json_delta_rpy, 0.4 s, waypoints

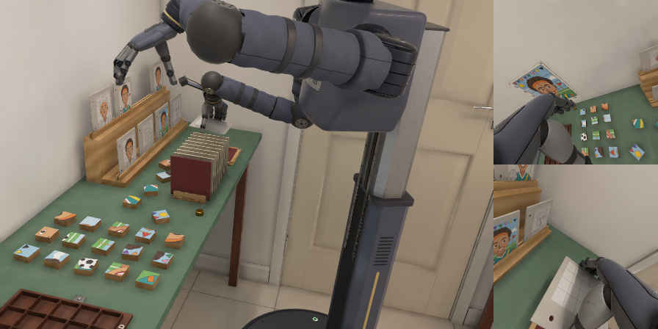R 317 -522 887, 11 -6 -99, -36 -93 2, 96, tips 15 -21 118, 21 114 120, 4 110 123, -12 112 119, -28 104 102. L 508 -30 1182, 0 0 -100, -100 0 0, 96, tips 15 12 123, 21 -106 124, 4 -106 125, -13 -107 122, -28 -104 102. Base. Camera 466 1025 1470, -17 -89 -42, -98 15 8

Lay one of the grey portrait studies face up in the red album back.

{"right": {"position": {"x": -23.7, "y": 10.2, "z": -28.3}, "rotation": {"roll": 3.1, "pitch": 8.4, "yaw": 0.6}, "thumb": {"thumb_x": -1.6, "thumb_y": 5.5, "thumb_z": 1.6}, "index": {"index_x": -0.1, "index_y": -8.9, "index_z": 3.5}, "middle": {"middle_x": 0.1, "middle_y": -3.7, "middle_z": 0.6}, "ring": {"ring_x": 0.5, "ring_y": -4.5, "ring_z": 1.7}, "little": {"little_x": 0.1, "little_y": 0.7, "little_z": -0.1}}, "left": {"position": {"x": 0.0, "y": 0.1, "z": -0.1}}}
